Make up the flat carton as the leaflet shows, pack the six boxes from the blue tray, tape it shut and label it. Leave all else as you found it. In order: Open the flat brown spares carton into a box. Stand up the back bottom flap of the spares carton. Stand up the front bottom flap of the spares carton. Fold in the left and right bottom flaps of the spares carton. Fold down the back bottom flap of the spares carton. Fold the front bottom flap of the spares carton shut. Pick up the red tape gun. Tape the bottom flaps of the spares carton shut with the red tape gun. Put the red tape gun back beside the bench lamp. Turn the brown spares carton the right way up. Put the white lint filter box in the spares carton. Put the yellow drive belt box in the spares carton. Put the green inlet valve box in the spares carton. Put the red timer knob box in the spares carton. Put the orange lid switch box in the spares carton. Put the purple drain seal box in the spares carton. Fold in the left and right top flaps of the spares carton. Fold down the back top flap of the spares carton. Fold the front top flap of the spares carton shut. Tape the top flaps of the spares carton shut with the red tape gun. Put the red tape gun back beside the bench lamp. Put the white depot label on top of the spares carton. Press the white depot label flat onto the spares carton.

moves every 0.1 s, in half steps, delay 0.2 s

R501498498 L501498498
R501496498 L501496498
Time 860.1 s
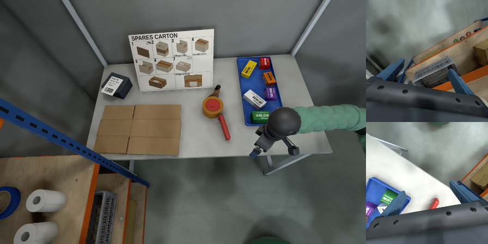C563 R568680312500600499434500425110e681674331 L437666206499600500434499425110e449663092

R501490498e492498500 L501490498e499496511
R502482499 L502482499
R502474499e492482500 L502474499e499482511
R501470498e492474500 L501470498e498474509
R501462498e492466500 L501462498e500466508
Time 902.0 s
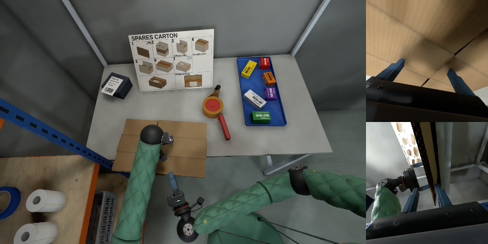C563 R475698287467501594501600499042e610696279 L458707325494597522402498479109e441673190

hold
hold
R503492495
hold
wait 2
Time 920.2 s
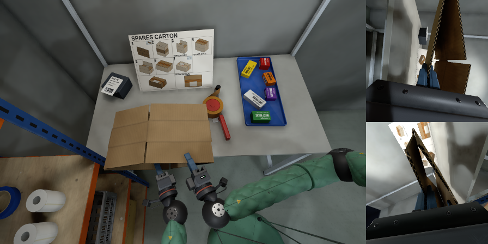C563 R493664300456515589488597478003e636668289 L459679298458509590513402516003e480664123

R509454524487494520500 L525474499484500517500
R509454526485496521500 L523472500482500517500
R507456525485496521500 L523470502482502517500
R507458525485496521500e512488520 L523470502482502517500
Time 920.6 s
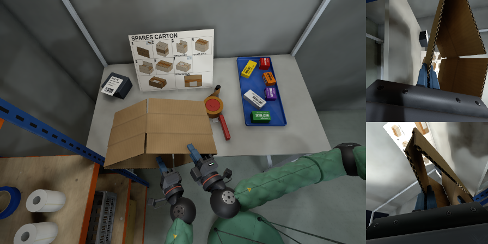C563 R495654305451517585477592468003e641666293 L463674298452516586524407530003e473663126

R505462526483496519500 L523470502482502517500
R503462526481498520500 L523470500482504517500
R503464524481500520500 L521470500482506517500
R503464524481500520500 L519468501482506517500
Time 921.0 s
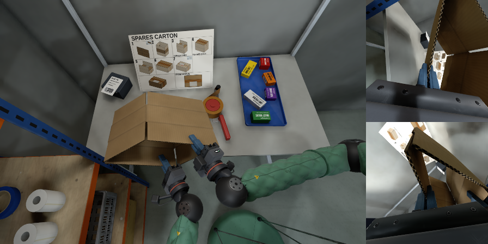C563 R497646311447521582467584457003e644664296 L467669298448522583534416543003e468661130

R501464525481500520500 L518470503482508517500
R500468523480502518500 L515472502483508515500
R499474517483500515500e492496508 L513476503487508512500
R498486509 L511484501493506506500
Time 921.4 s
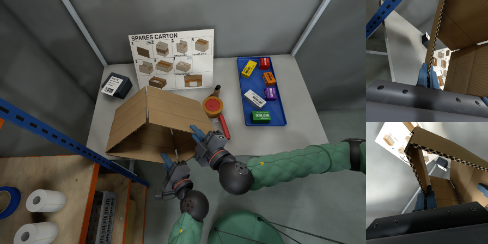C563 R498640317446527580456572446003e644664296 L469664298446528580544429555003e462660135

hold
hold
hold
R496488509490502509500 L509486502493508506500
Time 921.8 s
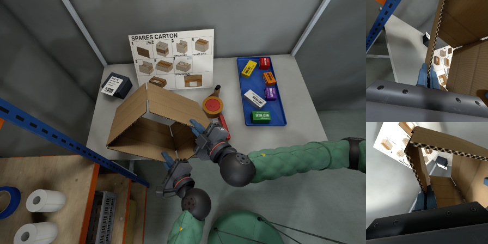C563 R498637320445529578452566442003e644664297 L470662298446531578548435559003e459659137

R495480520482504516500 L511476501485510513500
R494476522480506516500 L509474504481512514500
R493478521480506516500 L507474504483512513500
R492478517480508518500 L507474502483514513500
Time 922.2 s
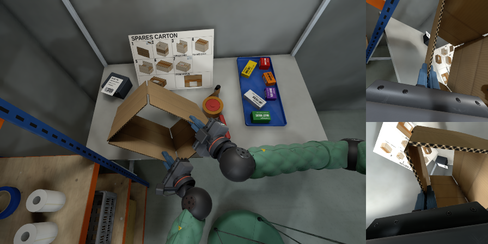C563 R497634323446533577446557438003e641664296 L471659298447536577554445563003e454657141

R492480515480508518500 L508476500483516513500
R490482517480510516500e467506493 L508474500483516513500
R490482517480510516500 L509472502484516511500
R490484517480510516500 L505472505484518511500
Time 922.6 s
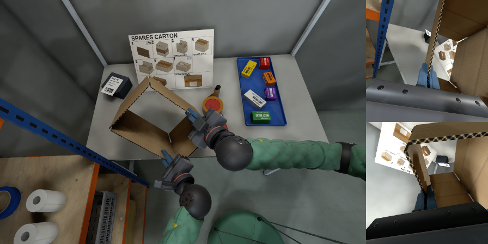C563 R496631327448539576437544436003e636666294 L471655298448541575562458566003e449654144

R490484517480510516500 L505474505484518511500
R490484515479510514500 L505472505484518509500
R490484515477512515500 L505470505484520509500
R490484517477512515500 L504472507483520507500
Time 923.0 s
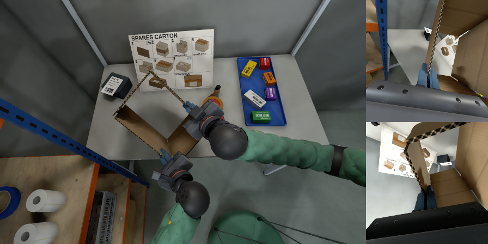C563 R494628332452545575428530437003e629667292 L470651298451548573571473565003e441649148

R490484517479512512500 L502472508483520507500
R491486519478512510500 L503470510483520505500
R491486521477512508500 L503466512482520503500
R490486524475512507500 L502464516482518501500
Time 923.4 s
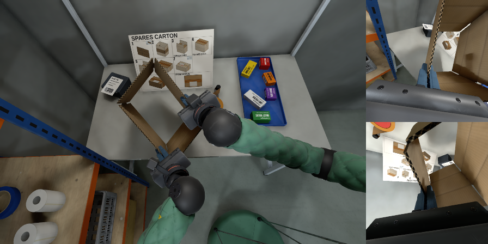C563 R492625336457553573421517441003e619668289 L469646299456556570578487561003e433643154

R491490527474510505500 L502464522481516497500
R494496531475506501500e453486509 L500464531479512493500
R497500532475502499500 L498466538481508491500
R500508529475502499500 L494474545483508490500
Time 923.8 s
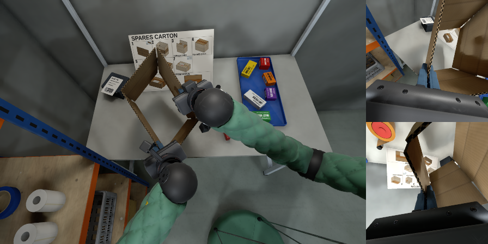C563 R491623343463565567416507447003e608667288 L468640302462568563584497555003e426636163

R503518526476502496500 L489480549482506488500
R504522522478500496500 L487486551484506488500
R505526519478500496500 L488492553486504487500
R506528515480500495500 L488500553489504489500
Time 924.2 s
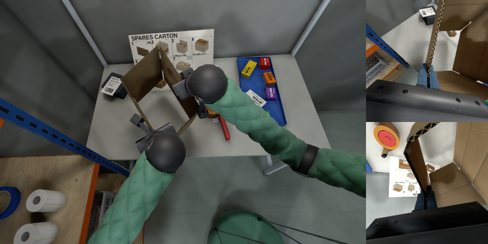C563 R491626350468576556415504447003e601664291 L464637310467579551584500554003e424633177

R506530513480500495500 L490506553489504489500e509500556
R501534512480500495500 L491512550489504489500
R499532513482500497500 L494514545490502488500
R498518507487500499500 L500506529496502493500
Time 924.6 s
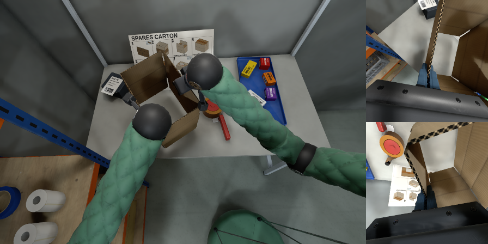C563 R492633354474585546415502447003e599663292 L460639321473587541585501553003e424631190

R498504499 L506500513
hold
hold
R497500497 L509498504503504495500
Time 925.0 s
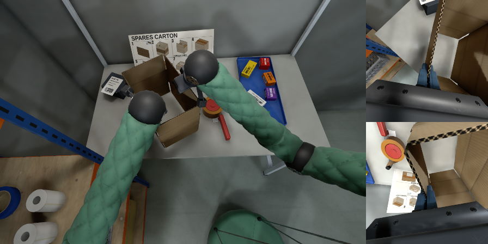C563 R492637356476588541415502447003e598663292 L458641326476590536585502553003e425630196

R497508503494502502500 L508504506
R494514508494500502500 L507512509500502494500
R493518510492500500500 L505516511498502494500
R494520510492500500500 L505518511496502493500
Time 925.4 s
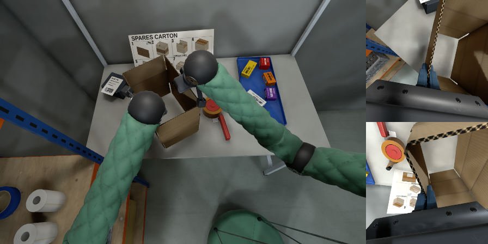C563 R492639357477589540415502447003e598663292 L458642326477591535585501553003e425631196

R496520509492500500500 L505518509498502492500
R495518505 L504518507498502494500
R497518503 L505516505
R498518499499502502500 L507516504
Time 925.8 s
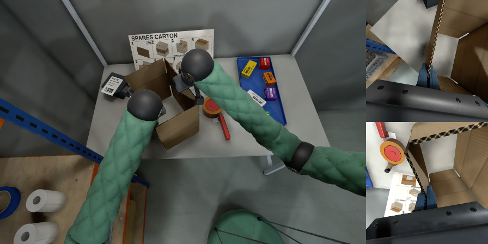C563 R491644360479591535415501447003e597662292 L458647327480593531585500553003e426631197

R499514498 L507514504
R499510496 L507508502e511510503
R499508496 L506504500
hold
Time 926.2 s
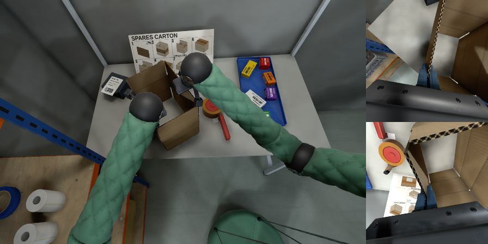C563 R491648360479591535415501447003e597663292 L458651328480593531585501553003e427632197

hold
hold
R497498497499500502540
R497498497499500502540
R499498498499500502536
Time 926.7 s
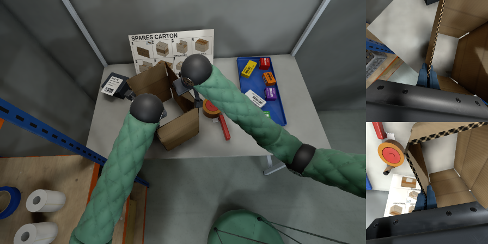C563 R491649360479591535415501447003e598663291 L458652328480593531585501552003e428633196

hold
hold
hold
hold
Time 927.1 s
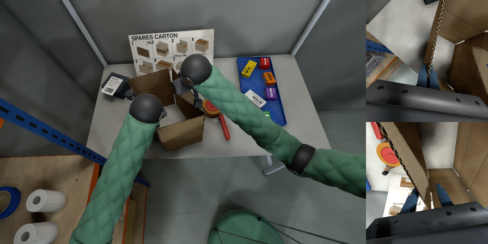C563 R491649360478591535415500447045e598663291 L458652328481593532585499552003e428633196

hold
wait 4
R503496497
hold
hold
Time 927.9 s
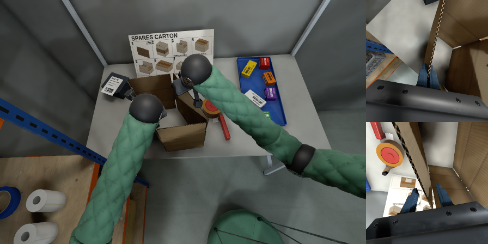C563 R491649360478591535415500447045e598664291 L458652328481593532585499552003e428633196

R504498499
hold
R504498499500500500460
R501500498499500502460
R499502496497500503460
R499502496497500503474
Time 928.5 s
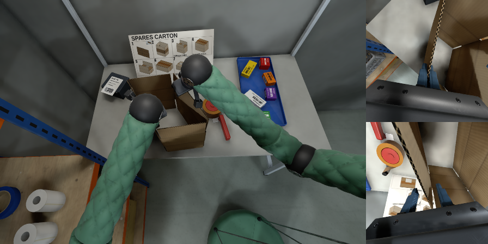C563 R491649360478591535415500447037e598664290 L458652328481593532585499552003e428633196

R499502498497500503500
R501506498497500503500
R499508496497500503500
hold
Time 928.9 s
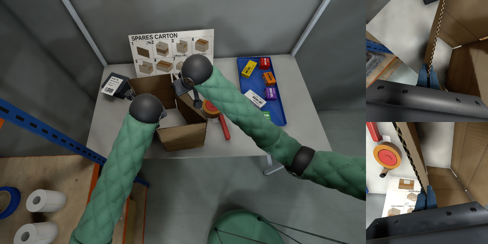C563 R490649359475591532415495447003e597664289 L458652328482593532585499552003e428633196

hold
hold
R502508499498500501500
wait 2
R504500505499500498500 L508494498503500495500
R501492512 L508490498506500490500
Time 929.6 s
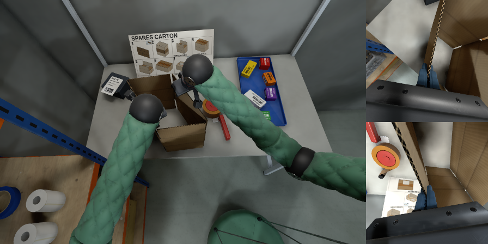C563 R489649359474591532415494448003e597664288 L458652328481593532585500552003e428633196

R496490522501500498500 L509488493
R493488527 L509488487500502500500
R491488527502502499500 L512488484
R491490527502502499500 L512488484501502502500
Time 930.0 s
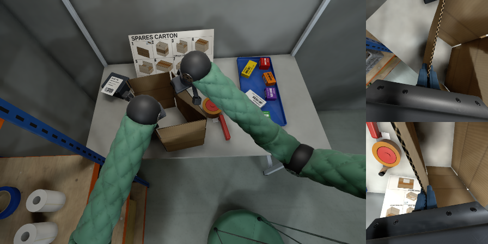C563 R489649362476592532415497447003e596663291 L458651327484593533585496553003e428634195

R488492524502502499500 L516490483
R488494524 L516494483
R486494523500502500500 L518494484
R486496523 L520494484500504500500
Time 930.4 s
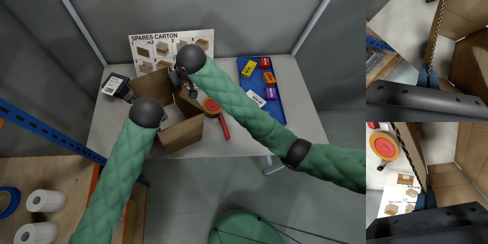C563 R486647368477592533415499447003e593660295 L460650323482593532585498553003e427633193

R485496521 L520494484
R485496519501502502500 L523496485
R484494517e481480520 L523496485
R483494515 L523496487
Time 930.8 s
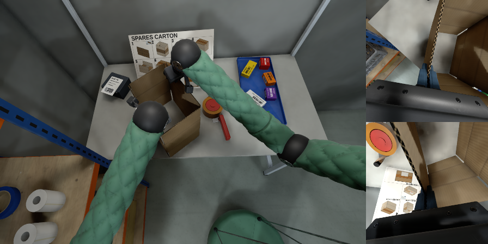C563 R482647374478592534415500447003e589657299 L463650320481593531585499553003e427634191

R482494516 L524496489502504499500
R481496514 L526496489e511512501
R479496514 L526496491
R479494512500502500500 L527496492
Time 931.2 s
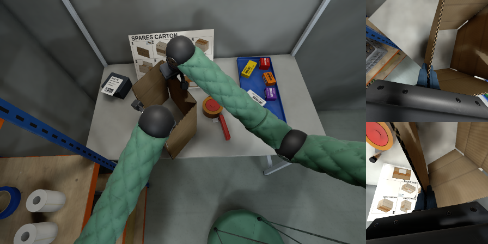C563 R478647378478592534416500446003e587654302 L467650317481593531585500553003e428635190

R478492510 L527496492
R479494506 L527496492
R481496505 L529496494
R479496506 L530496496
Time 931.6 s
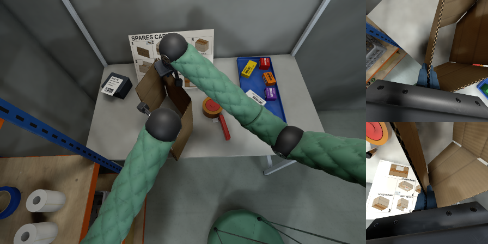C563 R474647380479592534416501446003e584651303 L470650315481593531585500553003e429636190

R480496503 L529496498502504499500
R484496500 L525496499
R487496497 L519496501
R491496498 L517496501
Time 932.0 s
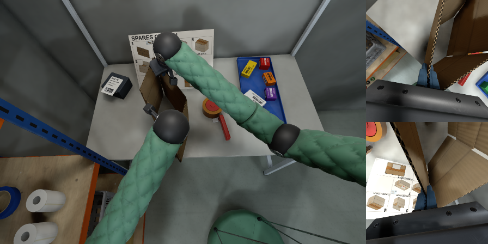C563 R470647382479592534416501446003e580649304 L475650314480593531585500553003e430638191

hold
hold
hold
R507494504 L501494498
R515492508499506502500 L493492496501508498500
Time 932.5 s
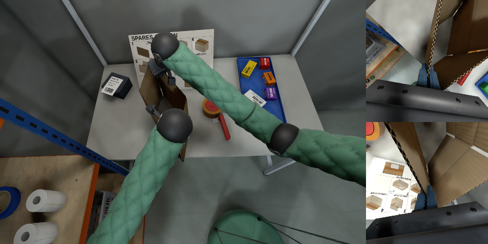C563 R468647382479592534416501445004e579648304 L476650314480593530584501555003e431638193

R521494509 L487492499
R522496504 L482494503500504500500
R520498498 L479496506
R519496495 L479496508
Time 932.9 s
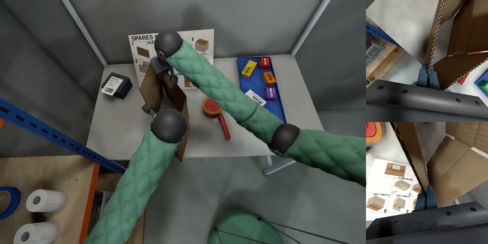C563 R471647383479592533415499447003e580649304 L474649314483594531585499552003e430637191

R521496494 L480496512
R521496494 L481494514
R521498492 L482494516
R518498491 L482494516e501500512
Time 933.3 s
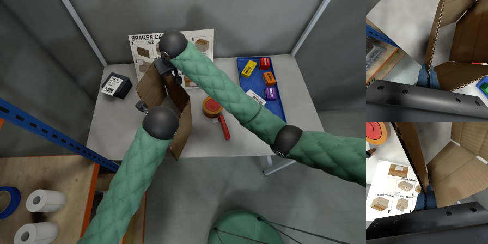C563 R475647381479592533415499447003e583651303 L468649317482594530585499552003e428635191

R516498489 L484496517
R515500487 L486498516
R515500486 L486500518
R515500486 L487500520
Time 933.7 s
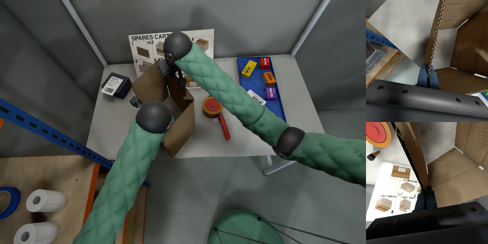C563 R478647380479592533415500447003e585653303 L464649320482594530585500552003e427635192

R513500486 L488500522
R510500485 L489500522
R508502485 L495502520
R507502488 L499502517
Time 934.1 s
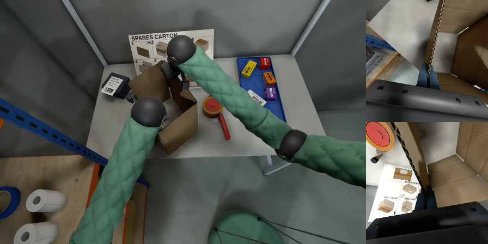C563 R481648377479592533415500447003e588655301 L460650324481594530585500553003e427633194

R506500492 L501500512
R504498493 L503498510
hold
hold
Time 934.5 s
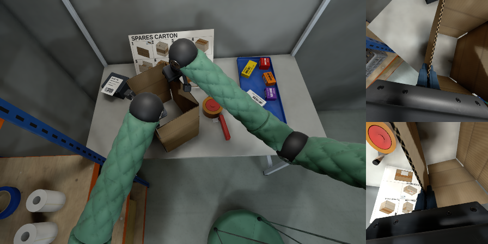C563 R482649375480592534415501447003e589656300 L458651327481594530585500553003e427633197

hold
R500496500499502502540 L506496500
R500496500499502502540
R501496498499502502540
R502496499501502502535
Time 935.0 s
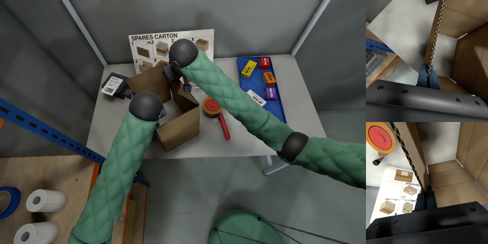C563 R482649375480592534415501447005e590656300 L458651328481594530585500553003e427633197

hold
hold
hold
R504498499
hold
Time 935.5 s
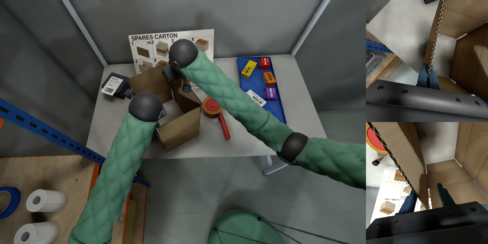C563 R482649375479592534415500448051e589656299 L458651328482593531585499552003e427633197

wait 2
R504496499500500500529 L504496499500500500540
L504496499500500500540
L504496499500500500540
L504498499500500500540
L502498499500500500537
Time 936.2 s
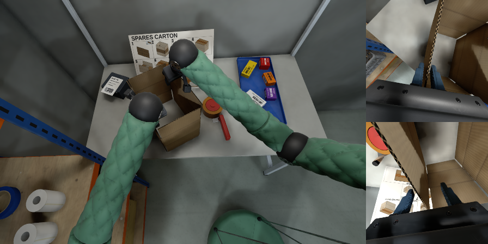C563 R482649375479592534415500448078e589657299 L458651328482593531585499552028e427633197

hold
hold
L504496499
hold
